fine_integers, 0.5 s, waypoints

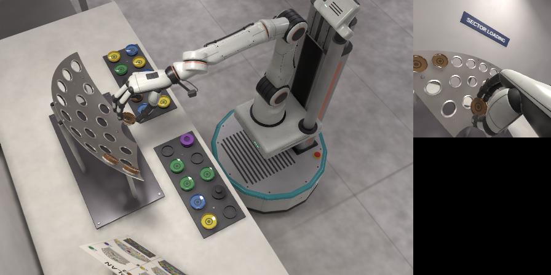R 708 25 1050, 58 9 -81, 79 -32 53, 46, tips 21 32 176, 34 99 178, 9 99 177, -15 61 79, -31 59 72. Base. Camera 887 903 2254, -26 -47 -84, -88 48 0
70843,2488,105047,22021,16301,7914,4578,2113,3218,17622,3415,9917,17790,904,9937,17716,-1455,6096,7918,-3101,5925,7198,0,0,0

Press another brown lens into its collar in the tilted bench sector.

79047,-2812,109844,22294,10508,11166,3114,2442,6886,16539,3134,7928,17287,828,8291,17170,-1451,6076,7910,-3024,5898,7244,11,-19,0
